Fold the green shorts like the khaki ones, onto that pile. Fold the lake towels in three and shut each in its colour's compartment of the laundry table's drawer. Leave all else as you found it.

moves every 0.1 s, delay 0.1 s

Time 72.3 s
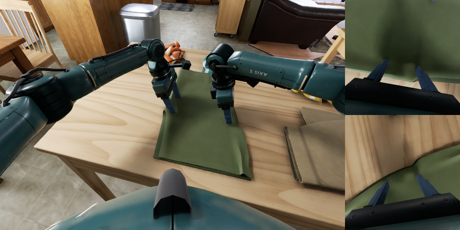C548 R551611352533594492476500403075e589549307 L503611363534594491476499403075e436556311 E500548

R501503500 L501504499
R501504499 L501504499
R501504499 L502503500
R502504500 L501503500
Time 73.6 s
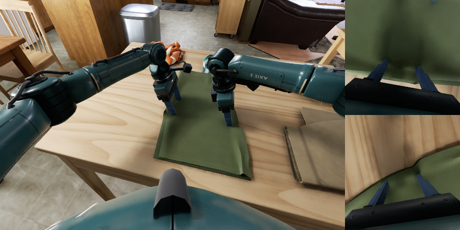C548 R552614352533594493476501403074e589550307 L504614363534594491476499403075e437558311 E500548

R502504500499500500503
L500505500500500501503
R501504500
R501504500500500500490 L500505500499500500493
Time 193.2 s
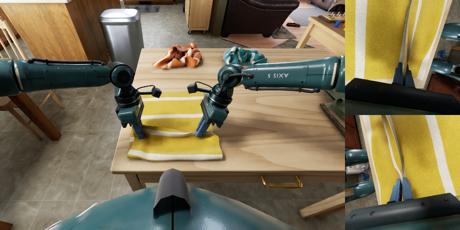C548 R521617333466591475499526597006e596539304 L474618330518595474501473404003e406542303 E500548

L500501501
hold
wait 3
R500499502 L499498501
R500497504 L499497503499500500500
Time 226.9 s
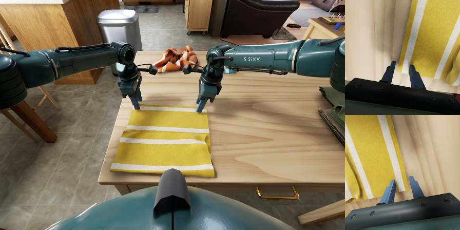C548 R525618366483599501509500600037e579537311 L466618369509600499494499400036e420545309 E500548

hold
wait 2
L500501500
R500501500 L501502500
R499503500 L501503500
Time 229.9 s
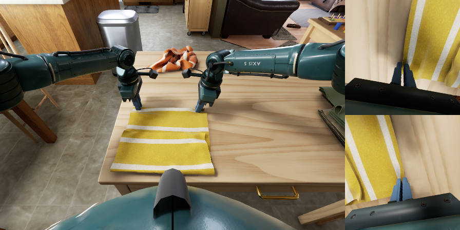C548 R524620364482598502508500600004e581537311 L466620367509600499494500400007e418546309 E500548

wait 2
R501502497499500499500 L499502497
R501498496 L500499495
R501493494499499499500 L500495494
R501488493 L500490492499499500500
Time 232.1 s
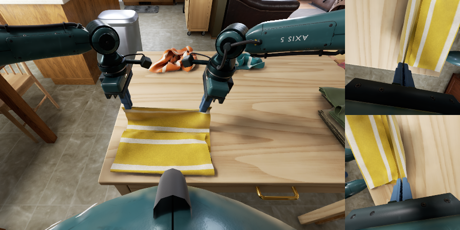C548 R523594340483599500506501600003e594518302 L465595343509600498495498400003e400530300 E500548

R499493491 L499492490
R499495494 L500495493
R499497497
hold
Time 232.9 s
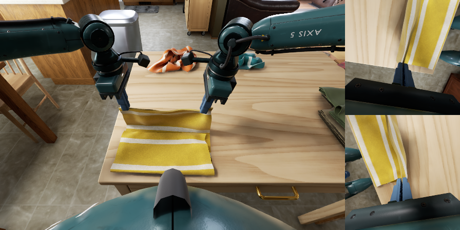C548 R523591336483599500506501600003e595516301 L465591339509600498496499400003e398529298 E500548

hold
R501502497 L500502497
R500503494501499500500 L500503494501500499500
R500505491502499500500 L499505490
R500507488502500500500 L499507487502500500500
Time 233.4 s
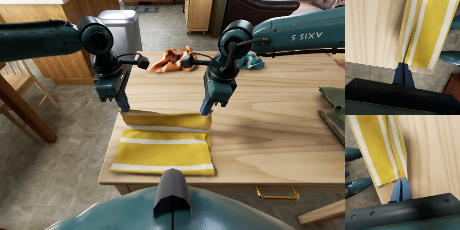C548 R523592334483599501505500600003e596516300 L464592337509600499496499400003e397529297 E500548

R500509485502500500500 L500509485503500500500
R499510484503500500500 L500510483503500500500
R499511483503500500500 L499511483502500499500
R500512483503500500500 L499511483502500499500
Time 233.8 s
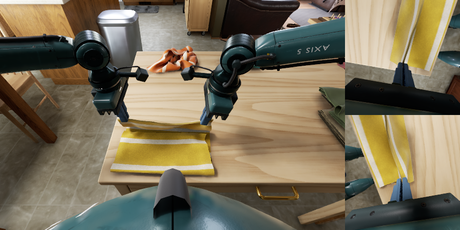C548 R523596328483599504505496600003e597516299 L464596330509600503496503400003e394531295 E500548

R500512483503500500500 L499511483503500500500
R500512483503500500500e500498499 L499511483503500500500e494501494
R499511483503500500500e499498500 L500511483503500500500
R500511483503500500500e500500500 L500511484503500500500
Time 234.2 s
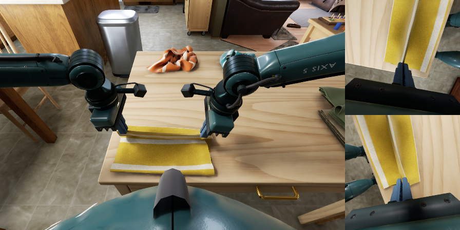C548 R523601320484598509505492600003e598516299 L464601323510599507496507400003e390532292 E500548

R500512484503500500500e497503502 L500512484503500500500
R500512485503500500500e498503502 L499512483503500499500
R499512484503500500500 L499512484503500499500
R499513483503500499500 L499512484504500500500
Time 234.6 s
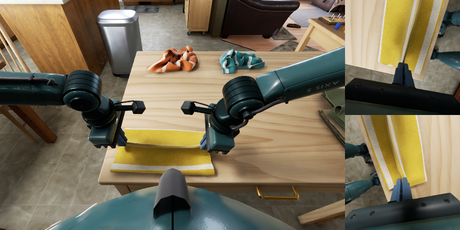C548 R522606313483598514505487599003e598516299 L464606316510599512496512401003e388534290 E500548

R499513484503499499500 L499513484504500500500
R499513485503500500500 L499513485503500500500
R500512486503500500500 L499512486502500500500
R500510488503500500500 L499510488503500500500
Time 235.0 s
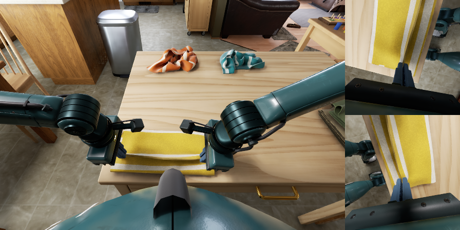C548 R522612306484597519505482598003e596521302 L464612308510598517496517402003e386538288 E500548

R500507491 L500508491
R499505493501500500500 L500505494501500500500
L500503497
R500501499 L500501499
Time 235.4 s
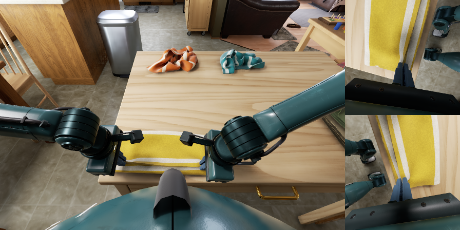C548 R522614303484597520505480598003e595523303 L463614306511598519496519402003e386540288 E500548

hold
hold
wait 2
R500500499500500500509 L500500499500500500515
R500499498499500500517 L499500498500500500517
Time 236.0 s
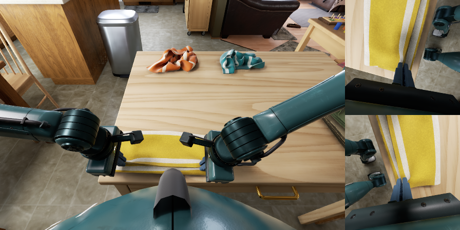C548 R522614303484597520505480598003e595523303 L464615306511598519496519402004e386540288 E500548

R500499497 L499499497499500501500
R500499497499500500508 L499499497499501501506
R500499497498500500500 L499499497499501500500
L498500497499500500500
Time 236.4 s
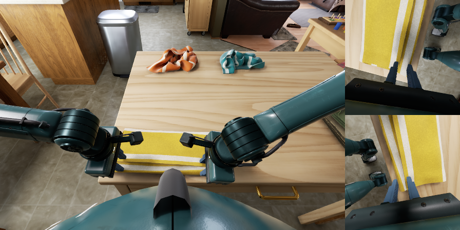C548 R522614301484597519505482598024e595523303 L463614304510598517495518402024e386540288 E500548

R500499499499500500500 L499500498
hold
hold
hold
R500495500500499500500e500491499 L499495499499499500500
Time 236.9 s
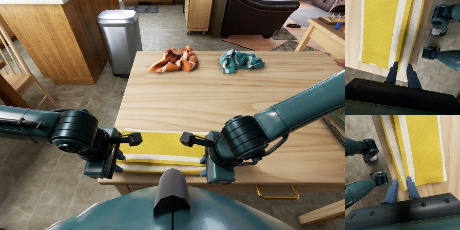C548 R522614301484597517505483598024e595523303 L463614304510598517496517402024e386540287 E500548

R501489501499498500500e502487495 L499489497498499500500
R503483501498498500500e508485491 L499482496498498500500
R506479502498498500500e513484487 L498478496497497500500
R509478504498499501500e516484484 L496477498497497499500
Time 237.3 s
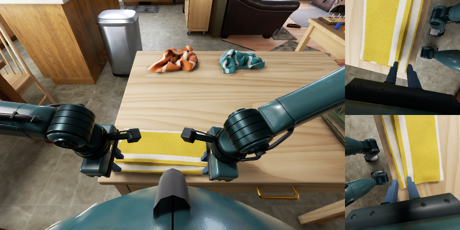C548 R523609301484597516503485599024e597518301 L463610302510598515497515401024e385537286 E500548

R510480505497501501500 L494479499497498497500
R513481507497504502500 L492480502497499496500
R515481509497506502500 L490482504497500495500
R517482511497507502500 L488483505497500495500
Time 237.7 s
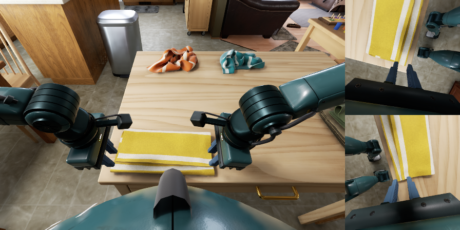C548 R527600303482598512504488599024e605513293 L460600302513599511501511401024e381533281 E500548

R518484512498507502500 L486483506497500495500
R520486513498507502500 L483485508497500495500
R522487515498507502500 L481486511497500495500
R525488517497507502500e520511479 L479488514497501495500
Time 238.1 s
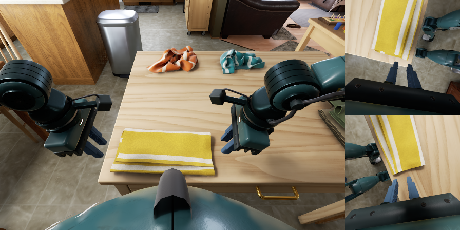C548 R535593309480597511515492599024e614513284 L454593305521598507502506400024e374533271 E500548

R527489519497506502500e519515480 L477489516498501495500
R529491520497506502500 L475491518497500495500
R529493521498507502500 L473492519497500495500
R528495521498507501500 L474495519498500496500
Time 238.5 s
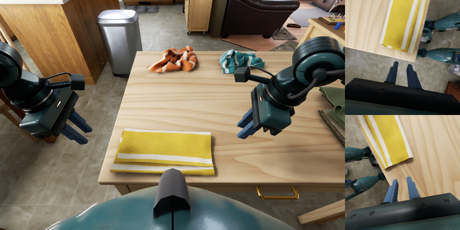C548 R546588317477597509525497597024e622518275 L444588311528596502501502400024e371534262 E500548

R526497519498505501500 L477497518498500496500
R520499514499504501500 L482499514498500497500
R514500510 L487500510
R508500505500502500500 L493500505
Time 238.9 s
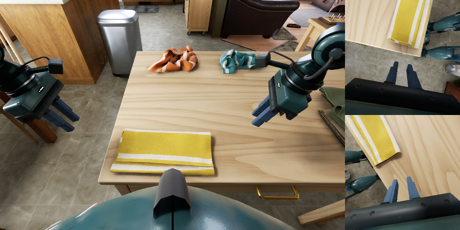C548 R557587324476597508532500595024e626521270 L434586319534594499501499400024e370535259 E500548

L498500502500500500500
hold
hold
hold
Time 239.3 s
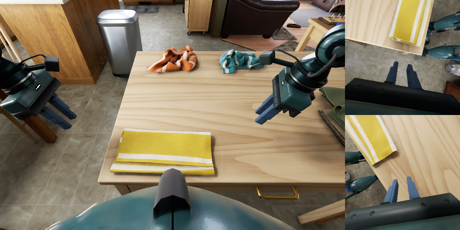C548 R559587326476597508534500594024e626522270 L432587320534594499501498400024e370535259 E500548

B499500500
B492500500
B480498500
B466497500
B454496499
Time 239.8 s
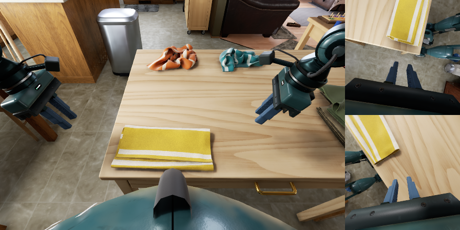C548 R559587326476597508534501594024e626522271 L433587320534594499501498400024e370535261 E500548

R500499499 B445495499
B440495499
B439495500
B442495500
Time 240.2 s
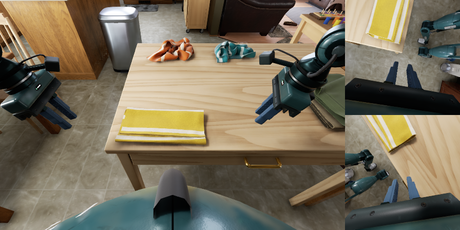C548 R559587326476597508534500594024e626522273 L432586320534594499501498400024e369535263 E500548

B448495499
B458496499
B470497500
B484499500
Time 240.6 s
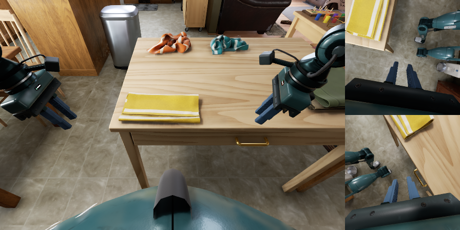C548 R559586326476597509534500594024e626522272 L432586320534594499501499400024e369535262 E500548

hold
hold
hold
hold
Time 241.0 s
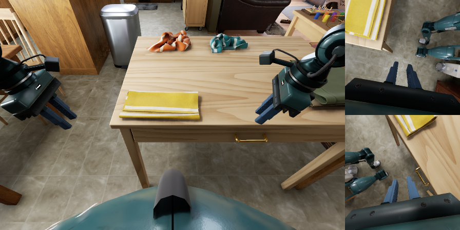C548 R559587326476597509534500594024e626522269 L432587320534594499501498400024e370535259 E500548

hold
hold
hold
Re501505500
Re503513500
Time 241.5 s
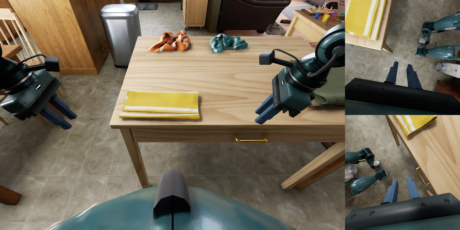C548 R559587326476597509534500594024e626522270 L432587320534594499501498400024e370535259 E500548

Re503519501
Re503518500
Re502519501
Re502520501
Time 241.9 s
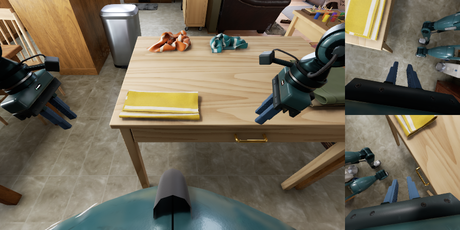C548 R559586326476597508534500594024e627528270 L432586320534594499501498400024e370535259 E500548

Re501518501
Re501518501
Re500517502
Re499517501 Le500502501
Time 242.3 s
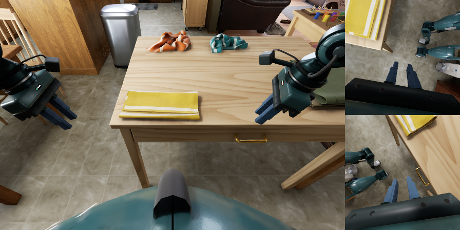C548 R559587326476597509534500594024e628537270 L432587320534594499501498400024e370535259 E500548

Re499517501
Re498517502
Re497520502 Le500498499
Re496522502
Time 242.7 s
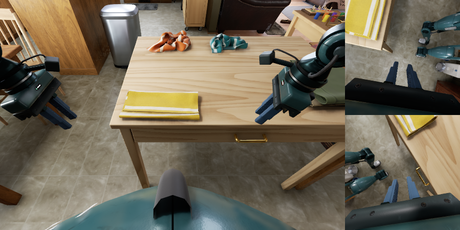C548 R559586326476597508534500594024e627544271 L432586320534594499501499400024e370535259 E500548

Re496522501
Re495521502
Re494522503
Re492523504
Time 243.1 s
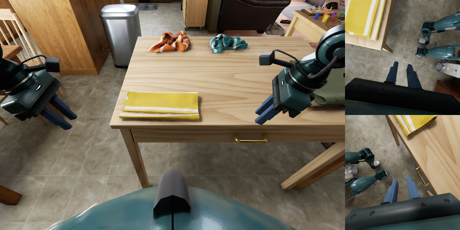C548 R559587326476597509534500594024e626553271 L432587320534594499501498400024e370535259 E500548

Re490526504
Re488528504
Re485529505
R500501500501500499521e486525504
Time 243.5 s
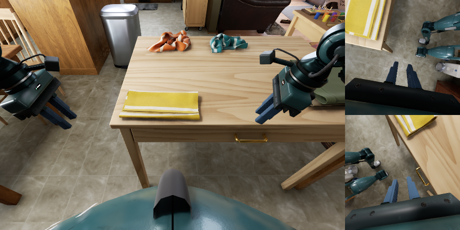C548 R559586326475597509534500594024e622564273 L432586320534594499501498400024e370535259 E500548

R503502501502499498500e494514499
R505504501504498498500e501504494
R508507501507498496500
R511511502509497495500
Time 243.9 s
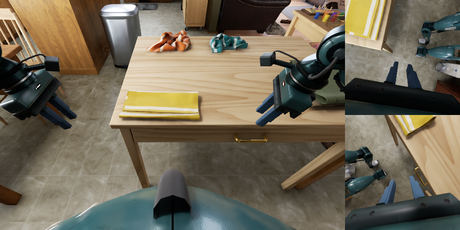C548 R560587326477597511533497594042e619571273 L432586320534594499501498400024e370535259 E500548

R513514502510496494500
R514516502512495494500
R513517503513495494500
R513518503512496493500
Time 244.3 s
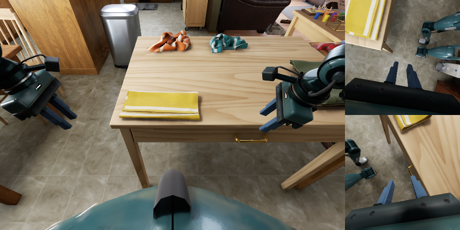C548 R566594327485595527525477594045e625569261 L432587320534594499501498400024e370535259 E500548

R512519503512496493500
R511520503512495493500
R511521503513495493500
R511522503513496494500
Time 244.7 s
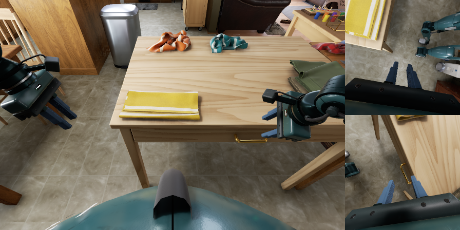C548 R570601328491591541517461590045e628567254 L432587320534594499501498400024e370535259 E500548

R509523503512496494500
R508524503512496494500
R508525503513498496500
R508524502513499497500
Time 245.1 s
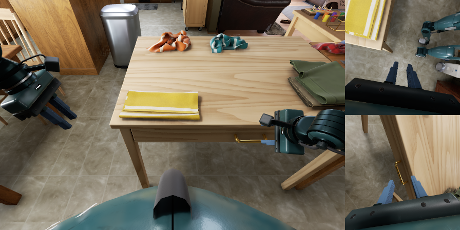C548 R574611330496582557507443582045e631564246 L432587320534594499501498400024e370535259 E500548

R505519501509499498500
R500513502507499499500e494517487
R499509503506499500500e484538476
R501509503505499500500e468559463
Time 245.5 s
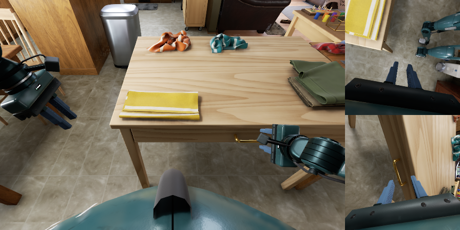C548 R576620331497573569504431573045e630567240 L432587320534594499501498400024e370535259 E500548

R505510501505500499500e450570455
R506512501505501498500e433570456
R506514500505501498500e425560464
R505514501506501498500e435540474
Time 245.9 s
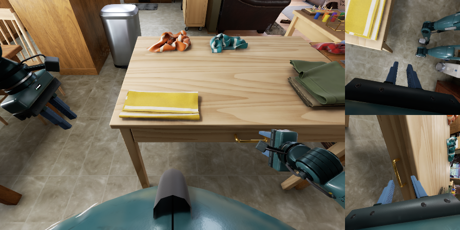C548 R578624332497567574503426567045e610594223 L432587320534594499501498400024e370535259 E500548

R504515501506500499500e452524482
R503515502507500499500e466513487
R503519503508500498500e473509488
R503522503509500498500e476506490
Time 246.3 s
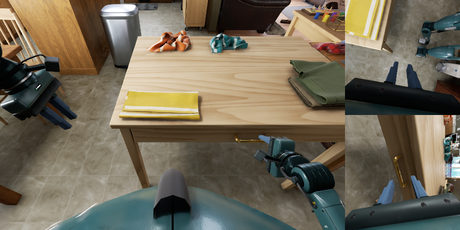C548 R580631332498560580502420560045e589606214 L432587320534594499501498400024e370535259 E500548

R502520502508500499500e482504492
R502514501506500499500e488502496
R501507501e494501499
Re498501500
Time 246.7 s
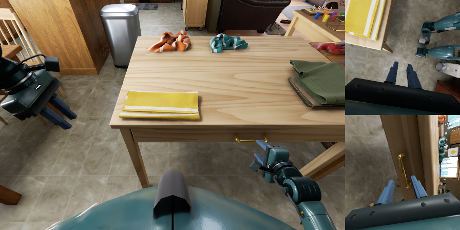C548 R581639333499551586500414551045e581608211 L432587320534594499501498400024e370535259 E500548

hold
hold
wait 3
R500499501
hold
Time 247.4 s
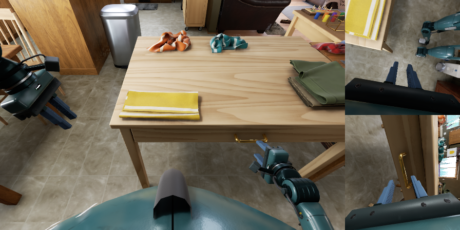C548 R581639333500551586500414551045e581608211 L432586320534594499501498400024e370535259 E500548

hold
R500500500500500500487
R500501503
R499502506e493504507
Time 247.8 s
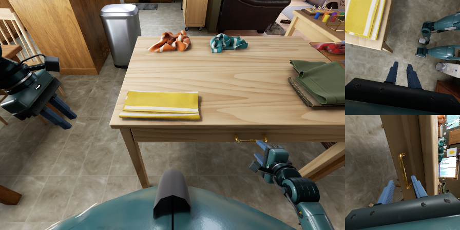C548 R581639333500551586500414551042e581608211 L432586320534594499501498400024e370535259 E500548

R498504511e488507511
R498505514e485509515
R500506517e486509518
R500507518e491507518
